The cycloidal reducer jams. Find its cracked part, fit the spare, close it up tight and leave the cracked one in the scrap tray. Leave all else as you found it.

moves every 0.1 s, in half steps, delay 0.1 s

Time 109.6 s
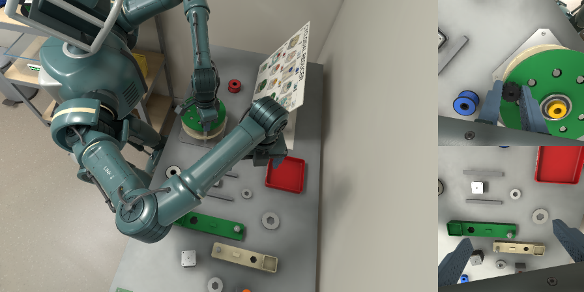C559 R528659326500600500600500505110e470625284 L495692380500600499457501590023e482611450

L500498500500394500500
L500498500500400500510e478468479
L500498500500438500506
L500498500500478498500
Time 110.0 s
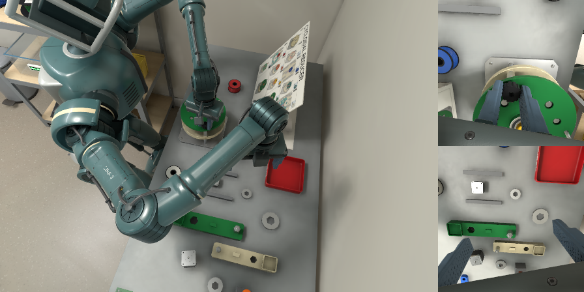C559 R528659326500600500600500505110e470626284 L495692380500600499405500532025e478604446

hold
hold
hold
L500500500500548500500
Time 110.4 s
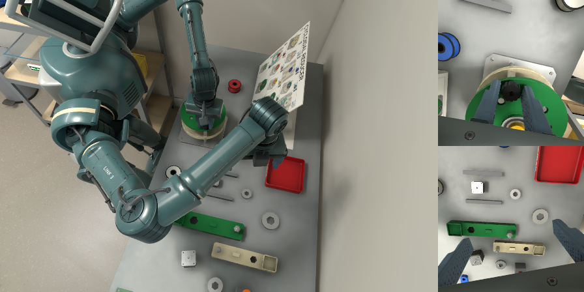C559 R528659326500600500600500505110e470625284 L495692380501600499403501522029e477602445

L500500500500592500500
L502502500502606500500e521532518
L500502500502608500500
L500500500500608500500e518528514
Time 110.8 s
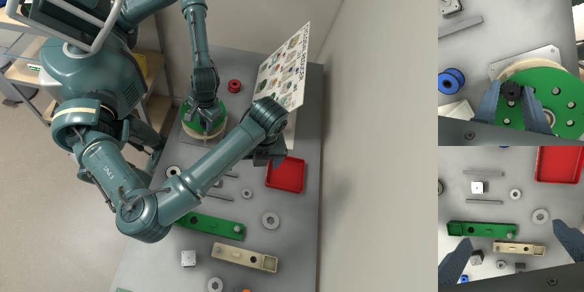C559 R528659326500600500600500505110e470626284 L495692380501600499436501577029e480608449

L500500500500606500500
L500500500500608500500
L500500500500608500500e514528509
L500500500502608500500
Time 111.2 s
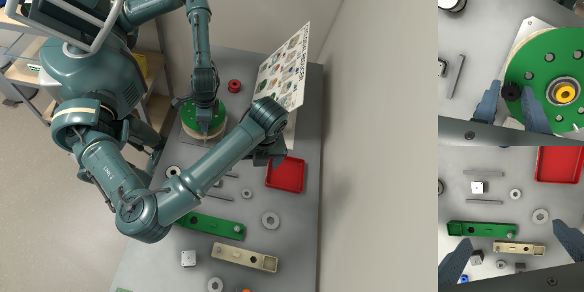C559 R528659326500600500600500505110e470626284 L495692380500600499514501599029e484614452

L500502500502608500500e509522506
L500502500500606500500
L502500500500606500500
L500500500500608500500e507520504
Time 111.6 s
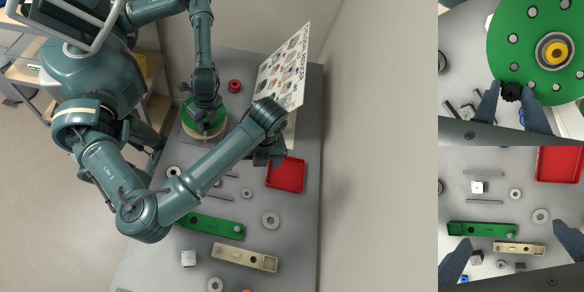C559 R528659326500600500600500505110e470626284 L495692380500600499582500557029e487620454

L500500500500608500500
L500500500500608500500
L500500500502608500500e505520503
L500500500500608500500
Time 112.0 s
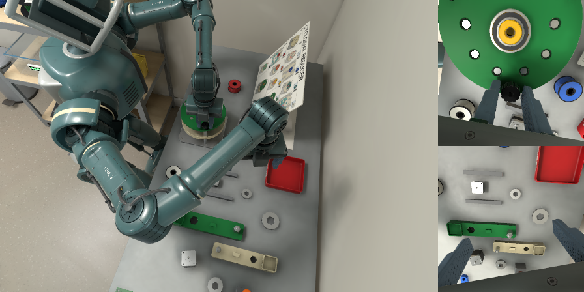C559 R528659326500600500600500505110e470626284 L495692380500600499598500478029e488625455

L498500500500606500500e504514501
L500500500500608498500
L500500500500608500500
L500502500500606500500e504516501
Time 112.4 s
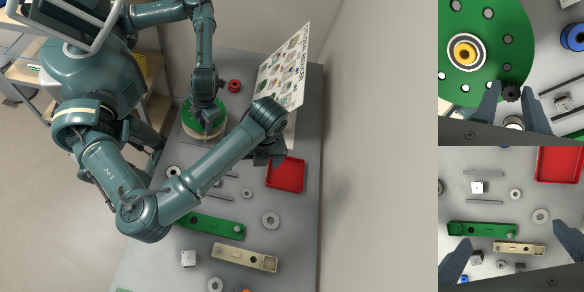C559 R528659326500600500600500505110e470626284 L495692380500600499550499414029e489629455

L500500500500608500500
L500500500500608500500
L502500500500608500500e502510500
L500500500500608500500
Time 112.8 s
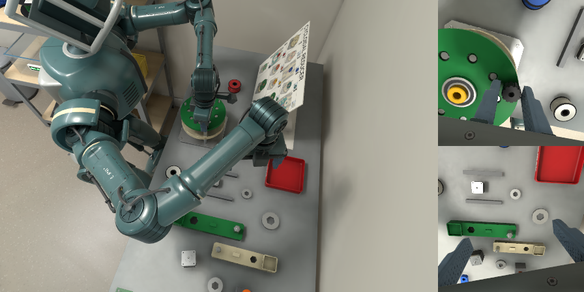C559 R528659326500600500600500505110e470626284 L495692380500600499471499404029e490633456

L500500500500606500500
L500500500500606500500e502512498
L500500500500600500500
L498500500500562500500
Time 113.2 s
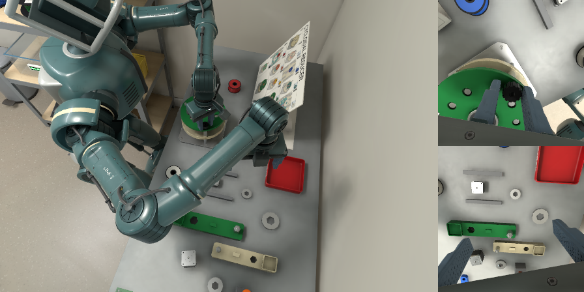C559 R528659326500600500600500505110e470626284 L495692380500600499410500456029e491635456

L500500500500522500500
hold
hold
L500502500500498500489
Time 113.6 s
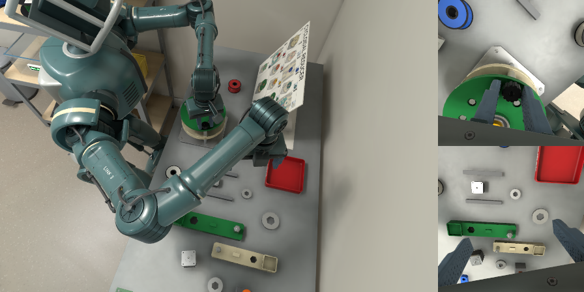C559 R528659326500600500600500505110e470626284 L495692380500600499404500473029e491636456

hold
hold
hold
L502500500500492498500
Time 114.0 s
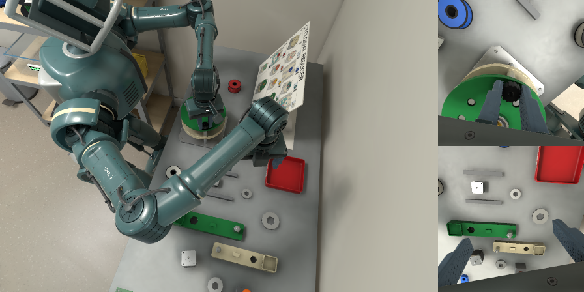C559 R528659326500600500600500505110e470626284 L495692380500600499404499473023e491637456

L502500500500454498495e498488500
L502500500500414500500
L502500500500396500500
L502500500500392498500e497482495
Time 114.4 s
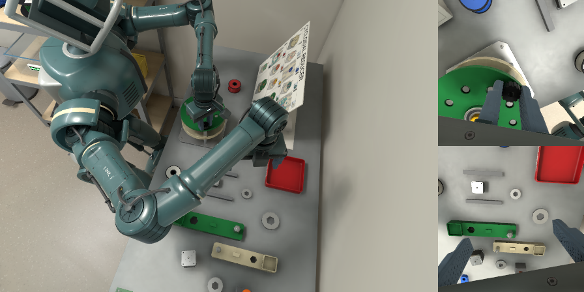C559 R528659326500600500600500505110e470626284 L495692380500600499425499434023e491635456

L502500500500392500500
L502500500500392500500
L502500500500392498500e496482497
L502500500500392500500
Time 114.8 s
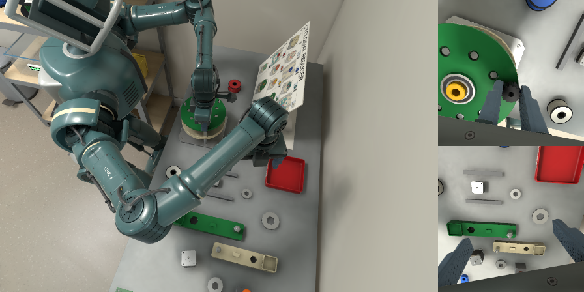C559 R528659326500600500600500505110e470626284 L495692380500600499497499400023e490633456

L502500500500392500500
L502500500500392498500e495478495
L502500500500392500500
L502500500500392500500
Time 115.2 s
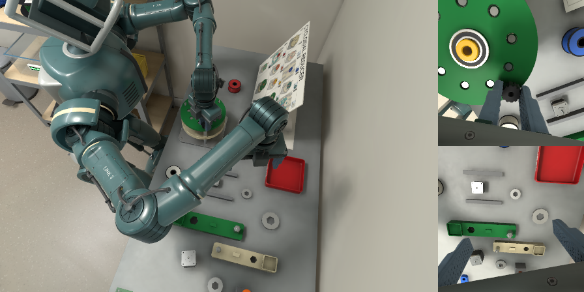C559 R528659326500600500600500505110e470626284 L495692380500600499572499430023e489629455

L502500500500392500500e495480497
L502500500500392500500
L502500500500392498500e493476496
L502500500500392498500
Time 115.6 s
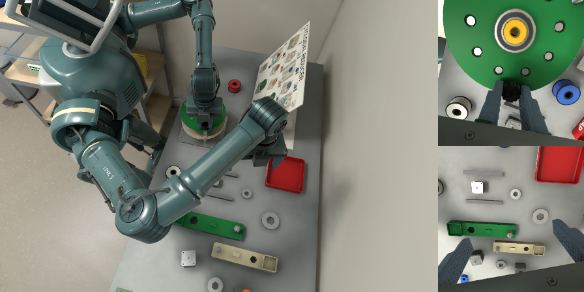C559 R528659326500600500600500505110e470626284 L495692380500600499600500506023e488625455

L502500500500392500500e491476494
L502498500500392500500
L502498500500394500500
L502498500500394500500e489472492
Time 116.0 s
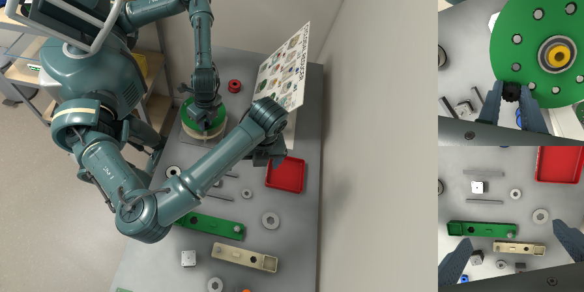C559 R528659326500600500600500505110e470626284 L495692380500600499563501577023e487620454

L500498500500392500500
L500498500500390500500e486470491
L500498500500392500500
L500498500500394498500e483468484
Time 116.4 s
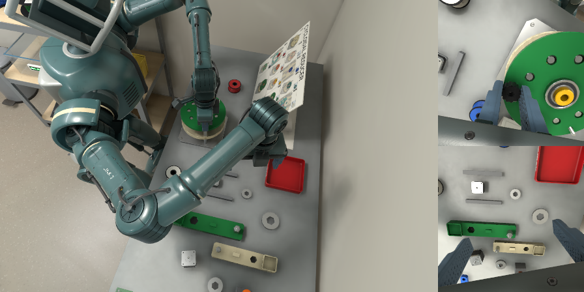C559 R528659326500600500600500505110e470626284 L495692380500600499486501599023e484614452

L500500500500394500500
L500500500498392500500
L500500500500392500500e479468483
L500498500500400500500
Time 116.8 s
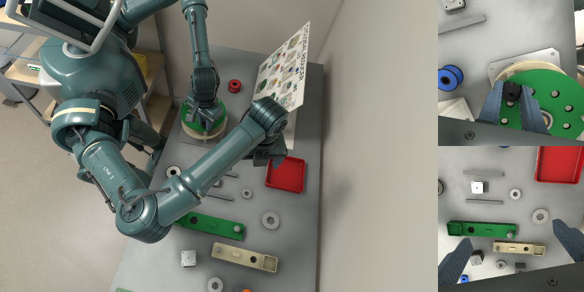C559 R528659326500600500600500505110e470626284 L495692380500600499418501557023e481608449

L500496500500438500500
L500494500500480500500
hold
hold
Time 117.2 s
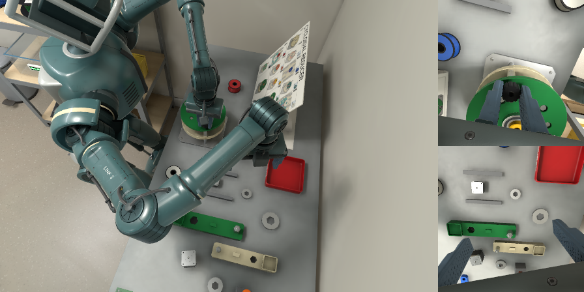C559 R528659326500600500600500505110e470626284 L495691380500600499403500523023e478604447

hold
hold
L502484513500508500500
L503470527500516500500
L507476555500526500500
